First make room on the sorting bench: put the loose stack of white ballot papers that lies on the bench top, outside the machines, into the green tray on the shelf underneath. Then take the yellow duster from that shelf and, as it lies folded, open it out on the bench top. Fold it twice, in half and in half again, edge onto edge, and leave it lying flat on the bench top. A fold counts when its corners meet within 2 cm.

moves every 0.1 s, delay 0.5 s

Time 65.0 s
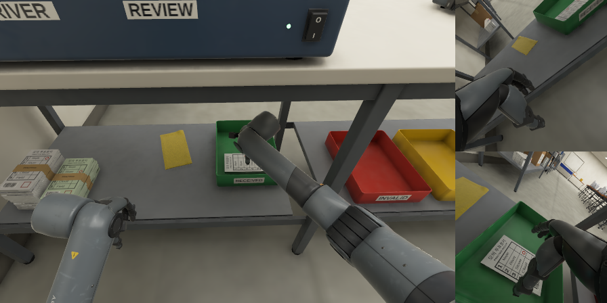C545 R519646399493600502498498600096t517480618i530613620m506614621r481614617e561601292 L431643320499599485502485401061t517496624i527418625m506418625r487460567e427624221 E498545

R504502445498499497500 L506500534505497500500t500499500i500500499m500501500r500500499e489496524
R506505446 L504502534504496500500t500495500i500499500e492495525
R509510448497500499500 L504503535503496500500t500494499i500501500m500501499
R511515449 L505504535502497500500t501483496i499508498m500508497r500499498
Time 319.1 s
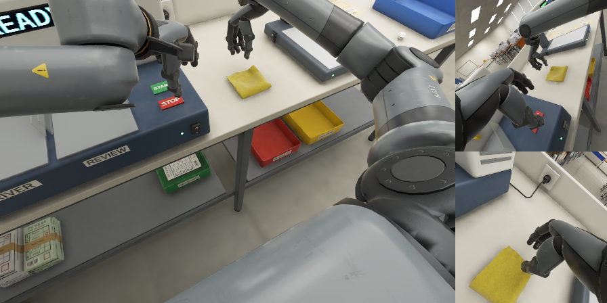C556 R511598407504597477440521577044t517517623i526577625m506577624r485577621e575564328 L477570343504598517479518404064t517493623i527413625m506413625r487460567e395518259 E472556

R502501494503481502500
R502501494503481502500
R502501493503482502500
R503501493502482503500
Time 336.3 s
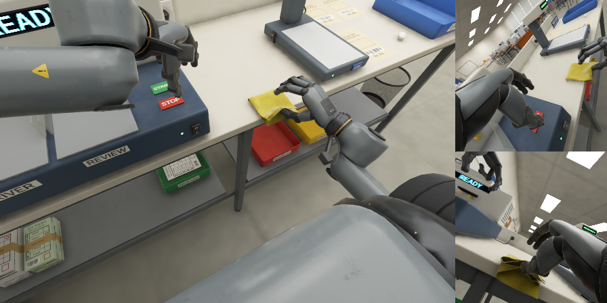C556 R537605360440554559474417549041t517518624i526575625m506575625r485575621e598597237 L477570343504598517479518404064t517493623i527413625m506413625r487460567e395518259 E472556

R501505497t500505500i499494500m500495500r500496500
R501504498t500505500i499494500m500495500r500496500
R501502499t500505500i499494500m500495500r500496500
R501501499t500505500i499494500m500495500r500496500
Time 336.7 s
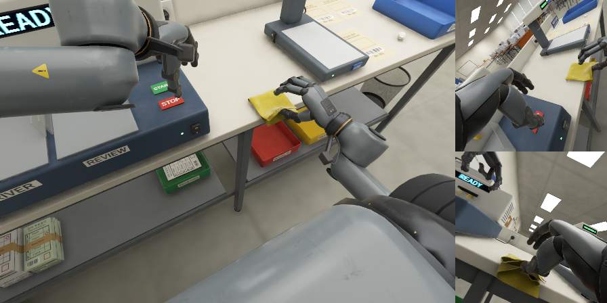C556 R538606359440554559474417550038t517519624i526574625m506574625r485575621e598597237 L477570343504598517479518404064t517493623i527413625m506413625r487460567e395518259 E472556

Rt500505500i499494500m500495500r500496500
Rt500506500i499494500m500495500r500496500
Rt500506500i499494500m500495500r500496500
Rt500506500i499493500m500495500r500496500
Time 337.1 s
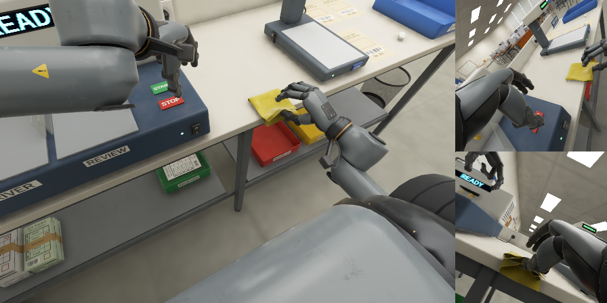C556 R538608358440554559474417550024t517526624i525566625m506567625r485569621e597597235 L477570343504598517479518404064t517493623i527413625m506413625r487460567e395518259 E472556

Rt500506500i499493500m500495500r500496500
Rt500506500i499493499m500494500r500496500
Rt500507499i499494498m500494499r500496500
Rt500509499m500494500r500496500
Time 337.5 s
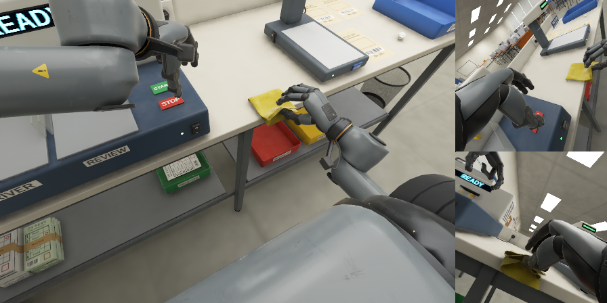C556 R538608358440554559474417550011t517532624i525559625m506561625r486564621e597597235 L477570343504598517479518404064t517493623i527413625m506413625r487460567e395518259 E472556

Rt500504499i500497499m500495500r500496500
Rt501509497i499494498m500499499r501491500
Rt502514496i499491497m500497498
Rt502517494i499490496m500497497
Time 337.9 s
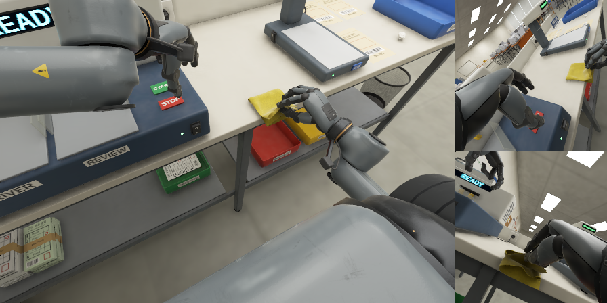C556 R538608358440554559474417550000t517538625i524553626m506555625r486559621e597597235 L477570343504598517479518404064t517493623i527413625m506413625r487460567e395518259 E472556

Rm500496498
Rt502516495
hold
hold
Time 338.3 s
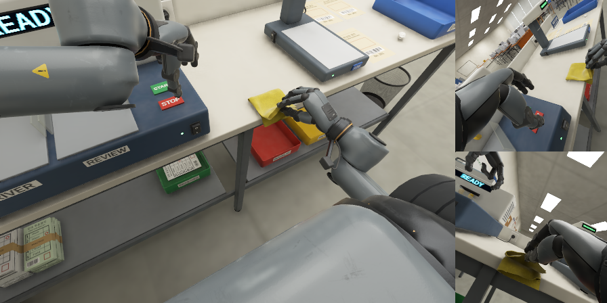C556 R538608358440554559474417550000t516538625i524552625m506551626r487553621e597597235 L477570343504598517479518404064t517493623i527413625m506413625r487460567e395518259 E472556

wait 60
Re508492502
Re514486504
Re515485505
Re514486505
Re513485505
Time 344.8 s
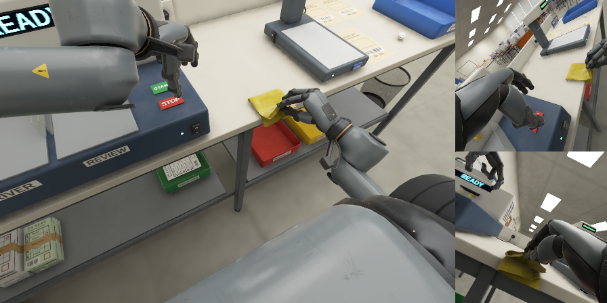C556 R538608358440554559474417550000t516541625i524552625m506552625r487548621e597597235 L477570343504598517479518404064t517493623i527413625m506413625r487460567e395518259 E472556

Re512485506
Re512485506
Re511485506
Re511484507
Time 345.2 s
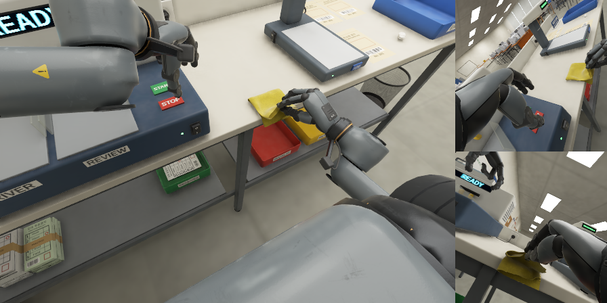C556 R538608358440554559474417549000t516541625i524552625m506552625r487548621e601593237 L477570343504598517479518404064t517493623i527413625m506413625r487460567e395518259 E472556

R500500500e512482508
Re512481510
R499498502498500498500e510483509
R496492507492500495500e504494506
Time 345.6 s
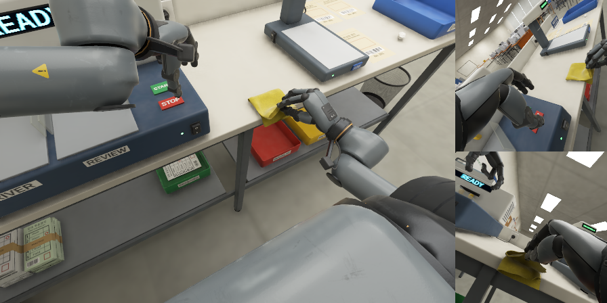C556 R538608358440554559474417549000t516541625i524552625m506552625r487548621e607586239 L477570343504598517479518404064t517493623i527413625m506413625r487460567e395518259 E472556

R493485511486500493500
R493482513484500492500
R493483513484500491500
R493485514484500491500e497513524
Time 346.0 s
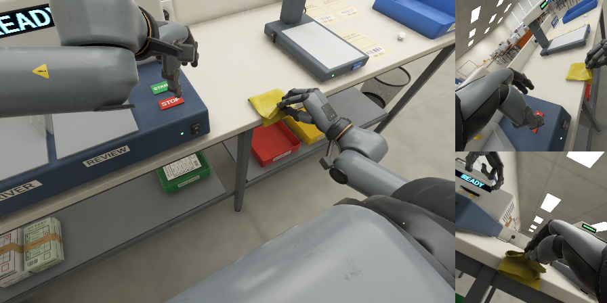C556 R538608358440554559474417549000t516541625i524552625m506552625r487548621e612578243 L477570343504598517479518404064t517493623i527413625m506413625r487460567e395518259 E472556

R493486515484500491500
R492488515484500491500
R492490516484500491500
R492491517485501491500
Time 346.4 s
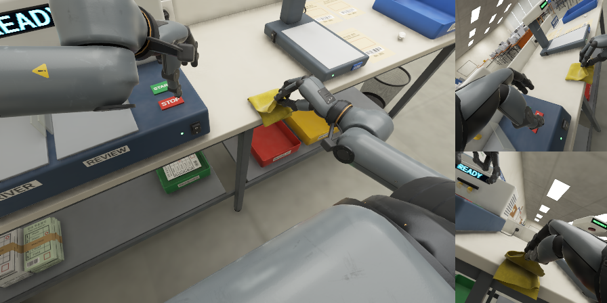C556 R536603362445568548467429563000t516541625i524553625m506552625r487548621e612579246 L477570343504598517479518404064t517493623i527413625m506413625r487460567e395518259 E472556

R491492517485500491500
R490493517484500491500
R490493517484500491500
R490496518485500491500
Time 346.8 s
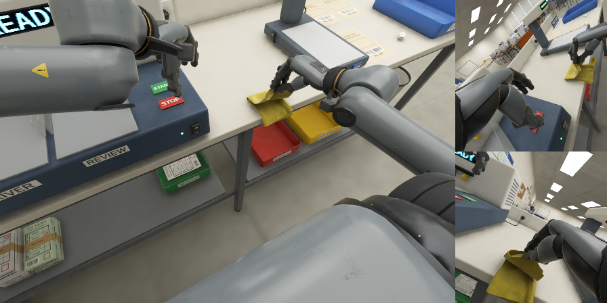C556 R533598368455584529459451577000t516541625i524553625m506552625r487548621e613580260 L477570343504598517479518404064t517493623i527413625m506413625r487460567e395518259 E472556

R490499519485500492500
R492501519485500492500e481474539
R493503519486501492500e477495537
R490504520486501492500e471512539
